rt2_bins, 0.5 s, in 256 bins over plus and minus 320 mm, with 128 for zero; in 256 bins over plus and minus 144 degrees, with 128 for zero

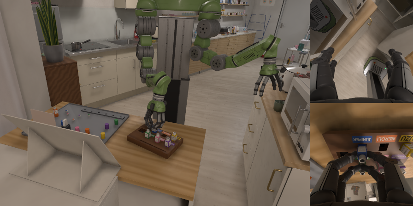R 537 -110 70, 23 -13 -96, 52 85 0, 16, tips 19 -14 147, 18 18 146, -18 5 144, -18 -6 143. L 391 510 253, 15 15 -98, 46 -89 -6, 126, tips 18 74 147, 18 -74 147, -18 -74 147, -18 74 147. Base. Camera 1491 -75 672, -90 -3 -43, -5 100 4

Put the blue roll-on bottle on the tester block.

0 128 128 126 128 128 128 220 128 121 131 128 138 132 128 134 131 128 122 131 128 128 128 128 128 128 0 128 128 128 128 128 128 128 128 128 128 128 128 128 128 128
